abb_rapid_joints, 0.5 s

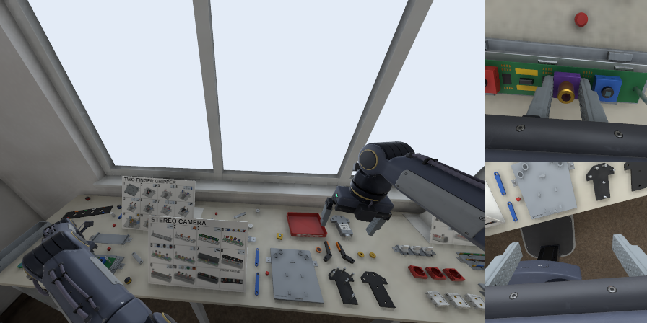R joints -13 8 5 91 -20 88 20, 400 -196 428, 0 0 -100, 0 -100 0, 110. L joints 72 61 1 36 -8 64 -59, 254 783 47, 0 0 -100, 17 -99 0, 29. Torso joints 596. Base. Camera 58 22 830, 81 20 -55, 24 -97 0
T_ROB_R: MoveAbsJ [-13.5,8.2,4.9,91.1,-19.7,87.6,20.4], vmax, fine, tool0;
T_ROB_R: g_MoveTo 110.0;
T_ROB_L: MoveAbsJ [71.7,60.6,1.1,36.4,-8.1,64.3,-59.2], vmax, fine, tool0;
T_ROB_L: g_MoveTo 29.4;
Set_torso [596.1];
Set_base [0.0,0.0,0.0];

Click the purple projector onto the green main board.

T_ROB_R: MoveAbsJ [-13.5,8.2,4.9,91.0,-19.7,87.6,20.4], vmax, fine, tool0;
T_ROB_L: MoveAbsJ [71.6,60.5,1.0,36.5,-8.2,64.4,-59.2], vmax, fine, tool0;
T_ROB_L: g_MoveTo 40.4;
Set_base [0.1,0.0,0.0];
